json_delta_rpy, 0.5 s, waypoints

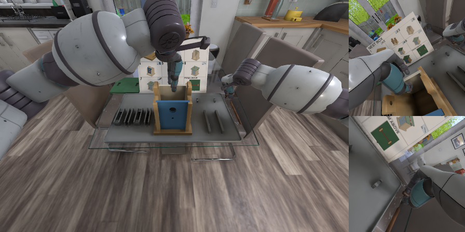R 876 -325 21, 13 -32 -94, 98 18 7, 1, tips 20 43 153, 24 73 155, 9 55 78. L 715 3 190, 0 0 -100, -100 -1 0, 30, tips 22 -33 153, 30 -83 155, 5 -83 154. Base. Head 0 46. Camera 258 0 470, 70 0 -72, 0 -100 0

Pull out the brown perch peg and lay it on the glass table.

{"right": {"position": {"x": -0.2, "y": 0.0, "z": -1.5}, "grip": 0.16, "thumb": {"thumb_x": 1.7, "thumb_y": -14.4, "thumb_z": 0.6}, "index": {"index_x": -1.6, "index_y": 9.9, "index_z": -0.8}, "middle": {"middle_x": 0.0, "middle_y": -1.0, "middle_z": 8.1}}, "left": {"position": {"x": 0.4, "y": 0.5, "z": -13.7}, "rotation": {"roll": -0.4, "pitch": 0.1, "yaw": -0.7}, "thumb": {"thumb_x": -0.2, "thumb_y": 0.5, "thumb_z": 0.1}, "index": {"index_x": 0.0, "index_y": 0.1, "index_z": 0.0}, "middle": {"middle_x": 0.0, "middle_y": 0.1, "middle_z": -0.1}}, "base": {"forward": -0.4, "left": -0.3, "turn_left": 0.0}}
